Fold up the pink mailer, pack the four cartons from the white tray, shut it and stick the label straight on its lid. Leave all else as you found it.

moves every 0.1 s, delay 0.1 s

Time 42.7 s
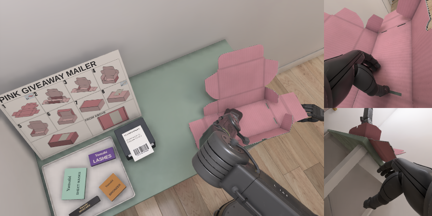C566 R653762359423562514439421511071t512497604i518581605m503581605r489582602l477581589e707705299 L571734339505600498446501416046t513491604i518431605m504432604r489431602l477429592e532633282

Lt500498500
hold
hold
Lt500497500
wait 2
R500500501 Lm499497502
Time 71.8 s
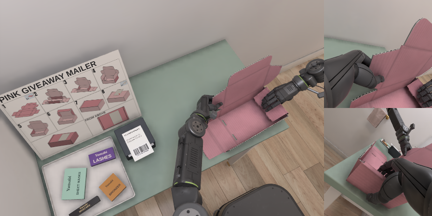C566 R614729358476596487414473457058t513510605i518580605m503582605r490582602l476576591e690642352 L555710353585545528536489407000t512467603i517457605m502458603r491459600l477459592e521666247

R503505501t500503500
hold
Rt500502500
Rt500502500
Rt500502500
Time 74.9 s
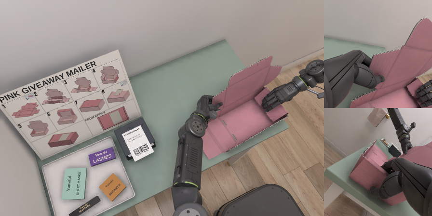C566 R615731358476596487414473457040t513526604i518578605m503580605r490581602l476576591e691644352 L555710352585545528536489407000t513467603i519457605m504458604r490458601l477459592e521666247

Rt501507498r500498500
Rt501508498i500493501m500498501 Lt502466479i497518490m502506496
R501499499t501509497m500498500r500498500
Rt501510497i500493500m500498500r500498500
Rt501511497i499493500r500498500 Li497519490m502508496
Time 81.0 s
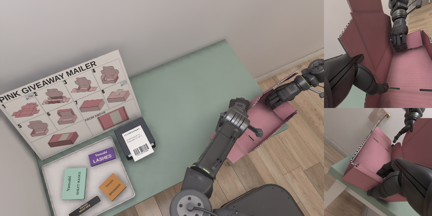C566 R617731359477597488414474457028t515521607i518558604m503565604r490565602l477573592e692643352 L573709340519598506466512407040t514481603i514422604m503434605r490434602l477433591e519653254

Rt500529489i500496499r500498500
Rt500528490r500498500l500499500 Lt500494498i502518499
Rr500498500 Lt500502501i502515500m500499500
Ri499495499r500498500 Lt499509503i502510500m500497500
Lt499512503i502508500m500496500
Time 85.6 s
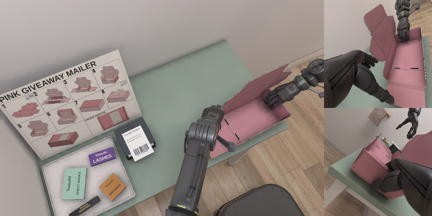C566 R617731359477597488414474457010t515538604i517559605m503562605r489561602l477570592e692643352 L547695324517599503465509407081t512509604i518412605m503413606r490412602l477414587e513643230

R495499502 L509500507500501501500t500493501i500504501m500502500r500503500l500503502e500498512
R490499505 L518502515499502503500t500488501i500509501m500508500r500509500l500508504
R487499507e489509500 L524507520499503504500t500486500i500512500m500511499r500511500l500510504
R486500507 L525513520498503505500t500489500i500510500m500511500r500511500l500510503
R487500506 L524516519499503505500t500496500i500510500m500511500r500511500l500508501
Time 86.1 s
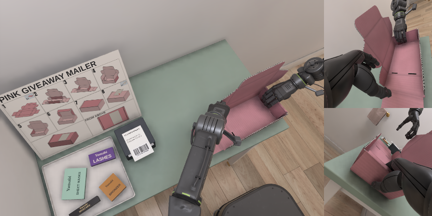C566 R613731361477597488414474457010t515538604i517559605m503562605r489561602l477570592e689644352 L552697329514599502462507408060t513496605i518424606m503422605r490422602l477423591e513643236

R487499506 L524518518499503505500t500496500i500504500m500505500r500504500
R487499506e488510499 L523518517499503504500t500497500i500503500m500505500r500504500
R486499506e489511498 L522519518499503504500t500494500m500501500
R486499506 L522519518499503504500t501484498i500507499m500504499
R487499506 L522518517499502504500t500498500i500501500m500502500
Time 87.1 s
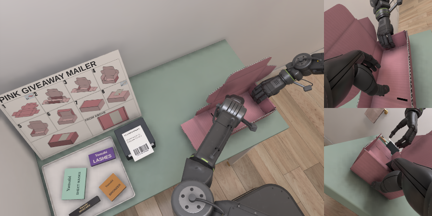C566 R604731366477597488414474457010t515538604i517559605m503562605r489561602l477570592e681649351 L566709342504600497456499410045t513489604i518432605m503432605r490431602l476429591e519650258

hold
L502516501
L503533502
L505546503e510520511
L505547503e511520511
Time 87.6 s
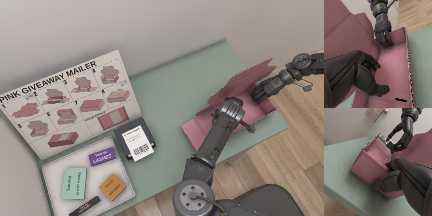C566 R604731366477597488414474457010t514537604i518558605m503562605r490560602l477569592e681649351 L567716342504600497456499410045t513489604i518432605m503431605r490431602l476429591e520652259

L505537502
L503525501
Rt499514494l500499500 L501515500
L501512500
Rt499515494r500494498l499500500 L501512500
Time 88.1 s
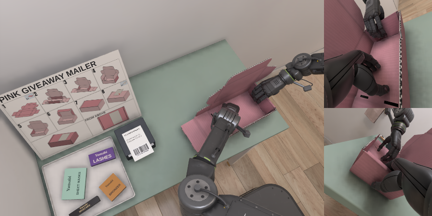C566 R604731366477597488414474457010t515537604i518558605m503561605r490560602l477569592e681649351 L568730344504600497456499410045t513489604i518432605m503431605r490431602l476429591e524659262

L502512500
L501513499
L501511499
L501508498
Rt499516493i499487495r500496499l501499500 Lm500500501
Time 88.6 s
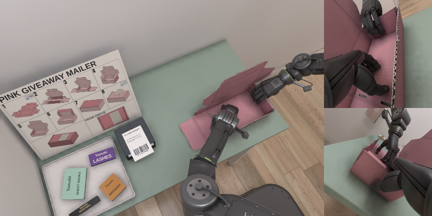C566 R604732366477597488414475457011t514536605i518558605m503561605r489559601l476569592e681649351 L568734344504600499456500410045t513490604i518433605m503432604r490431602l476429591e525662263

Li500499500
hold
Lm500499502
Rt500519491i500485495m500498499l500498500 Li500498501
Rt502531482i500479491m500495498r501494498 Lm501499502
Rt503534479i500477490m500494498r501493498
Rt503536480i500475489r501492498l500498500 Li500497500m501498502
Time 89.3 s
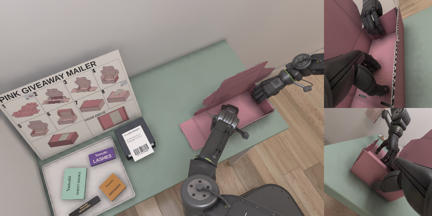C566 R604732366477597488414474457008t514537604i517557604m503559603r489559601l477567592e681650351 L568734344504600499456501410044t513490604i518433605m503433605r490431602l476429591e525662263

Rl500498500
Rl500498500 Li500496500
Rt506537478i504475489l500498500
Rl499498500
L500507497498500500500m500497502
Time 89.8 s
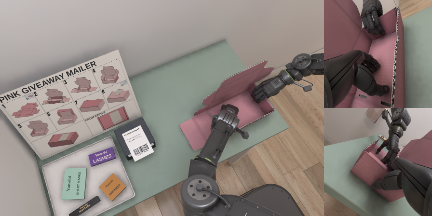C566 R604732366478597488414475456008t513538605i515557604m503559603r490558602l477565592e681650351 L568734344504600499456501410046t513490604i518430605m503432605r490431602l476429591e525662263

R500500498499501502500 Li499500500
R500503497499502502500t505536478r500492497l500498500 Lt499500501
R499506496499503502500 Li500501500m500496503
R499507495499503502500
R499507495 Li501502500
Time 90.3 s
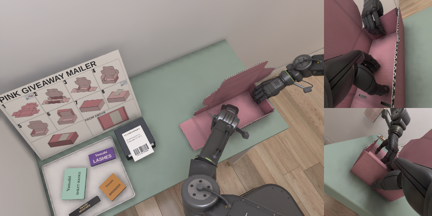C566 R604732365476596489413473458008t513537605i516556604m503558603r489558601l476564591e681650351 L568734344504600499456500410046t512490605i517430605m503433605r490431602l476429591e525662263

R499507495 Li500501500m501497501
Lt500495499i500502500m501500500
Rt507541472i501483494m500495499r501496500l501496500 Lt501490498i500504499m500502499
Lt501488498i500506499
R499506496t505533481i501487496m500497499r500497500l501497500 Lt500493499i500503500m500501500
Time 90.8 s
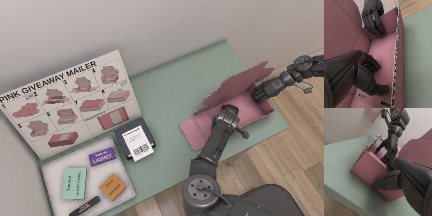C566 R604732365475596489413473459008t512537605i516556604m503558603r489558601l476564591e682651351 L568734344503600498456500410044t513489605i518433605m503432605r490431602l476429591e525662263

R498501495t501512496i500495499m500499500r500498499l500499500 Lt500496500i500500501m500501501
R498495495t500499500i499500500m500500499r500500499l500501500 Lt500498500i500498500
R499493496t500499500i499501500m500501500r500501499l500503500 Lt500499500i500497500
R499490497499500501500t501500499i499502500m500502500r500502500l500504500 Lt500500501m500500501
R499480498t502501499i500503500m500503501r500503500l500504500
R499469499t501496498i500506500m500506501r500506500l500505500 Lt500501500i500498500
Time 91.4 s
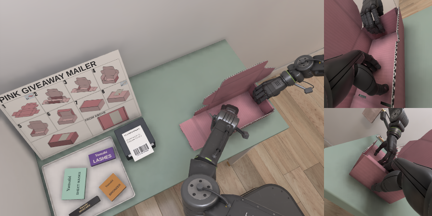C566 R604730364475596488413472459014t511532606i516558605m503560603r489560601l476566591e683649351 L568734344504600498456500410041t513487604i518434605m503432604r490431602l476429591e525662263

R499465499t501488497i501509501m500510501r500508501l500506500 L500507497m500500501
R500469499500500499500t501484497m500507501r500506501l501503500
R503479500502499496500t500489499i501503500r500502500l501499500
R506489502504498492500t500496501i501499500m500499501r500498500l501496500
R507495504505497488500t500501501i501497500m500497500r500496500l500496501e491482501
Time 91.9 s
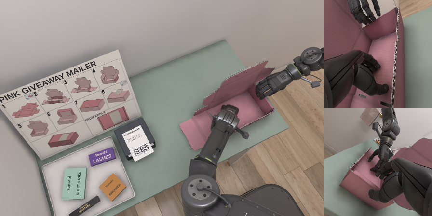C566 R604718364476596489413473459038t513517603i517567605m503569605r489568602l476571591e686639352 L568734344504600498456500410042t513487604i518433605m503432604r490431602l476429591e525662263

R507497504505497488500i500496500m500496500r500496500l500496500e489484500
R505498503504498491500i500496500m500496500r500496500l500496500e494491500
Ri500496500m500496500r500496500l500495500e496496500 Lt500502500
Rm500496500
Rm500496500
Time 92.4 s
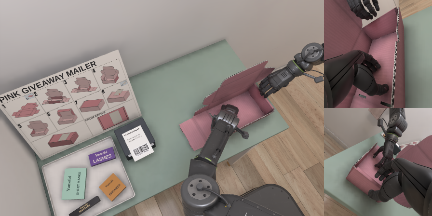C566 R607716366490599495412488455032t513518604i518562605m503564605r489562602l477564592e684633352 L568734344504600498456500410042t513487604i518433605m503432604r490431602l476429591e525662263

hold
Lt500501501
hold
R499500499
R498500499
hold
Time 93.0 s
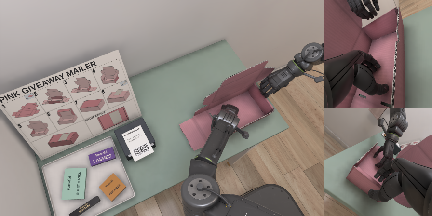C566 R607717366490599495412489455029t513518604i518561605m503560605r489561602l477562592e683633352 L568734344504600498456500410042t513487604i518432605m503432604r490431602l476429591e525662263

hold
hold
R502504499
R503508498
R503510499e504512500 Le502503502
R501510500e502514500
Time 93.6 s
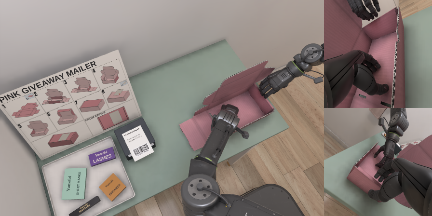C566 R607718366490599495412489455029t513518604i518561605m503560605r489561602l477562592e683634352 L568734344504600498456500410042t513487604i518432605m503432604r490431602l476429591e525662263

R501510500
R501512500m500502501
R501515500m500503502
R502516500m500504503
R502516501
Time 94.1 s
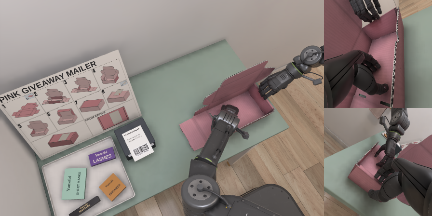C566 R607720365488599495412487455029t513518604i518562605m503558602r489561602l477562592e684637352 L568734344504600498456500410041t512486604i518432605m503432605r490431602l476429591e525662263

Ri500498500m500506506
Ri500497500m500506507
Rm500507508
Ri500496500
R503513500t500496501i500501500m500513508r500505500l500504500 L500506499t500503500
R502503500t500492500i500506500m500519507r500508500l500508500 L500498499t500507501i500496501m501497501r500497500l500497500
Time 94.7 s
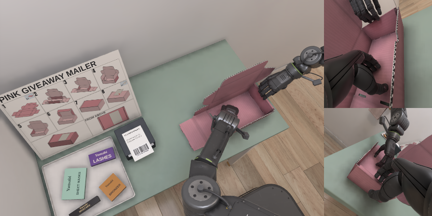C566 R607720365487599495412486455028t513518604i518562606m504557602r489561602l477562592e685638352 L568734344504600498456500410041t512486604i518432605m503431605r490431602l476429591e525662263

R502492500i500507500m500522507 L499486500t500514501i500490501m501491501r500491500l501494499
R500482500m500523506 L500469500t500517500i500486500m501487501r500487500l500489497
R498475497500501498500m499519502 L499455499500499499500m500489499l500491497
R489474490500506498500m499501499 L494452495500493495500m500494499e488477489
R478480482500511498500i500500499m500492498 L487455494499488491500m500498500
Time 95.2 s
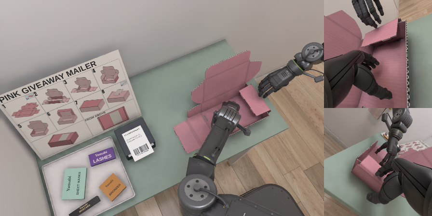C566 R607715366489599495411488455051t513511604i518569606m504580609r489568602l476570592e686633352 L568726344504600497456499410071t512502605i518419605m504419605r490418603l477419589e523658262

R468489478499515497500i500499500m500489498 L480462492499484488500l500499500
R464498478499516497500m500492498 L475469490499482487500r500499500
R463504480499516497500 L470478484499481487500
R463508482499516498500 L466486479499481486500
R464512483499517498500 L465494475499482487500
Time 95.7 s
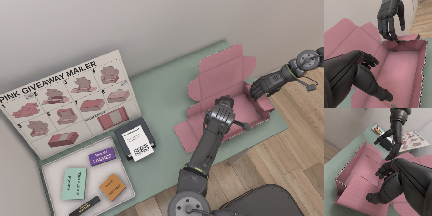C566 R594711358493600495404492474046t513510604i518568606m503569606r489568602l477570592e675624351 L560710341521598499479504402074t512504605i518417605m504417605r490417603l476417588e517651251

R467517485499517498500 L464498474499482487500
R475525489500517498500 L464500473499482487500
R484533492500516498500 L466501474499481487500
R493541496500516498500t499498501 L478506477499481487500
R499545499499515498500t498493502 L495512481498482487500
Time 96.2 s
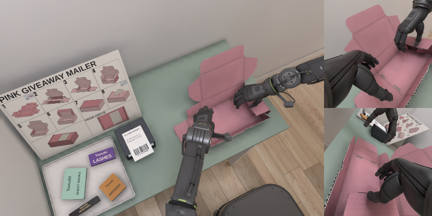C566 R580718352496600495400496500039t514516603i518568606m503569606r489568602l477570592e658624347 L544708329540592507508504400074t512504605i518417605m504417605r490417603l476417588e514649233

R503542501499511499500t496486503 L514517488498482487500
R500502503500500500500t496483504i500499500m500498500r500499500l500499500 L500500506500502501500
R499502504t496480504 L494493510
Rt495478503
Rt493480501 L500497501500502502500
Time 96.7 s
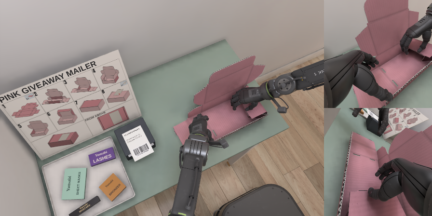C566 R579721352497600496401498510035t517519604i518567606m503567606r489568602l477569592e652623345 L542710326546588512520503402074t512504605i518417605m504417605r490416603l476417588e514649228

Rt491481500
Rt496493499
Rt501507499
Rt503510500
Rt502508500
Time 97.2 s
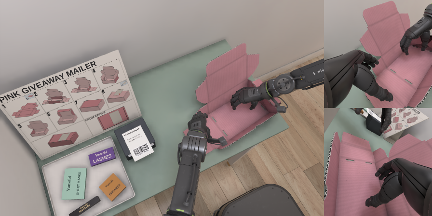C566 R579722353497600496401497510051t510504605i518567606m503567606r489568602l477569592e653624345 L542709327545589511518503402074t512504605i518417605m504417605r490416603l476417588e514649229

hold
hold
hold
R501485500t501495500i500505500m500505500r500505500l500505500 Lt500496500i500505500m500504500r500503500l500503502
R501471500499501501500t501490500i500510500m500511500r500510500l501507499 Lt500490500i500510500m500510500r500509500l500508503
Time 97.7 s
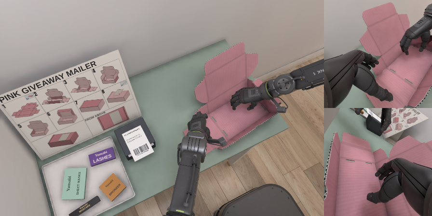C566 R579722353497600496401497510043t512511605i518567606m503567606r489568602l477569592e653624345 L542709327545589511518503402074t512504605i518417605m504417605r490416603l476417588e514649228

R506464502497505505500t500487500i500513500m500514500r500513500l501509498 Lt500489500i500512500m500512500r500511500l500510503
R513467503494510508500 Lt500490500i500505500m500510500r500511500l500509502
R519472505492514511500t500495499l500505498 Lt500496500i500505500m500505500r500504500
R523476506491515512500 L504500501500501501500t500501500i500501500m500500499r500503500
R527482507491516513500 L512502507500506505500t501492499i500506499m500502499
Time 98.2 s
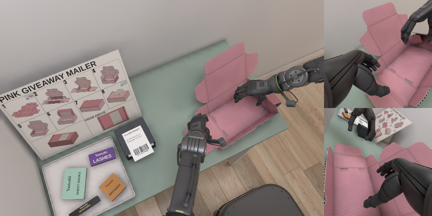C566 R582709354488599491403490520071t512498605i518581606m503581606r489581602l477580590e663616347 L542709326545589511518503402049t512491605i518429605m504431605r490430603l476429592e514649228

R530488508491516513500 L522505513501512509500t500499500i500501500m500501500
R534495508490516513500l499502499 L530507518501516512500t500495500i500503500m500503500
R536499508490515513500 L533509519501517514500t500502500i500499500m500500501
R536501507491515512500 L534510519501517514500i500499500
R536501507491516512500 L533512518501517514500t500502500m500499500
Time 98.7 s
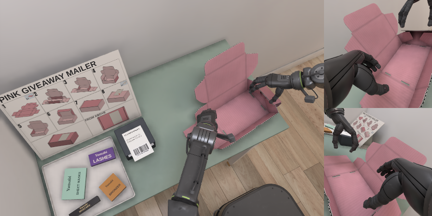C566 R594704357466593483414477545072t513497604i518581606m503582606r489582602l477580590e689624352 L550712332534594505501505400042t513488605i518433605m504432605r490431603l476429592e515652237

R535502506491516513500e555537488 L532513518501517513500e506507525
R535504505491516513500e553539484 L530515517501517514500e512508536
R533509502491516513500 L526519514501517514500
R532514499491516512500 L521525510501516513500
R529520494491516512500 L512531505501512509500
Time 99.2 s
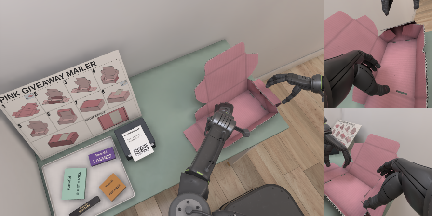C566 R608705360445582482433470568072t513497604i518581606m503582606r489582602l477579590e714641346 L563719340514599499474503404045t513490605i518432605m504432605r490431603l476429592e519656253

R525523491492515512500 L505533501501507505500
R519527491493513511500 L501529499
R513530493495510509500 L500522499
R506532497496506505500 L500518499
R502531500 L500515499
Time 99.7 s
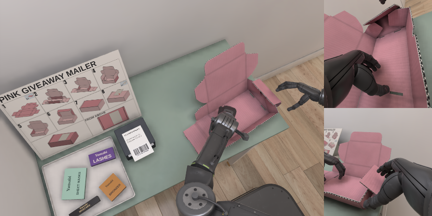C566 R618714358429569487454469584072t513497604i518581606m503582606r489582602l477579590e726660335 L566731341506600499463501407045t513490605i518432605m504432605r490431603l476429592e523661258

R500521500 L500510499
R500511499
Rm500499500
R498502500500500500500 Lt500499500
Rm499497500
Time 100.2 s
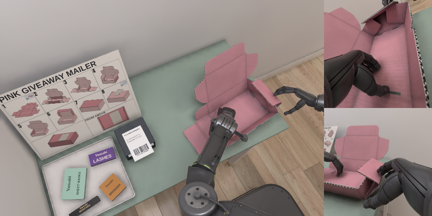C566 R619722358427568488457470585073t513497604i518581606m504584605r489582602l477579590e726667332 L566734342506600499463501407046t512491604i518432605m503432605r490431603l476429592e524663259

R498501499
Lm500499501
R496502497499499499500m499497501 Lt501498500
R492503494498498498500
R489503491499498499500
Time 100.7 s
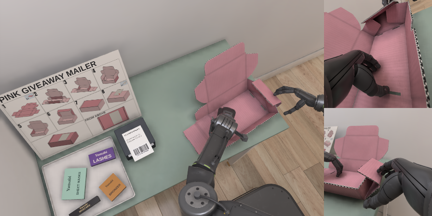C566 R619722358427567488458469585072t513497604i518581606m503583605r489582602l477579590e726667332 L566734342505600499463501407046t512491604i518432605m503432605r490431603l476429592e524663259

R487503489501501501500m499496501 Lt501497501
R486503489503504503500m499494502 Lm500499501
R485503489504506504500
R485503490503506504500m498492502 Lm500499501
R485502492503505504500m498491502 Lt501497500
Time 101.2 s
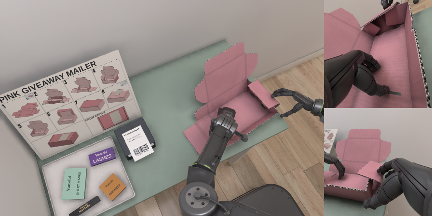C566 R615722355424565495463464585074t513497604i518581606m505585604r489582602l477580590e723671331 L566734342505600499463501407046t512490605i518432605m503432605r490431603l476429592e524663259

R485502494502505503500m497491502
R486502496502505502500m497491501
R487501500m497491501 Lt501497500m500499501
R487501505498501499500
R488501509497499498500
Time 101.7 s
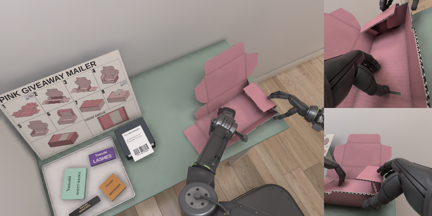C566 R609721353421561505472457586071t513497604i518581606m504580605r489582602l477580590e719677330 L566734342505600499463502407046t512490605i518432605m503432605r490431603l476429592e524663259

R488502512496498497500m497498501
R490503511m496502501
R493503508m496504502 Lt501498500
Rt501502501m495505502
Rm495506502
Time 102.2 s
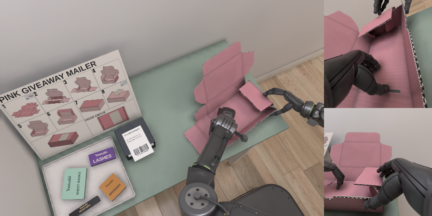C566 R606720356422562502470460587069t512496604i518581606m504574605r489582602l477580590e716676332 L566734342505600500463502407044t513488605i518432605m503431606r490431603l476429592e524663259

Rm495507501
Rm496508500 Lt499500500m501501500
Rm496507500 Lt499501500
Rm497505500
Ri500501500m499502500r500499500l500501500 Lt499501500m501501500
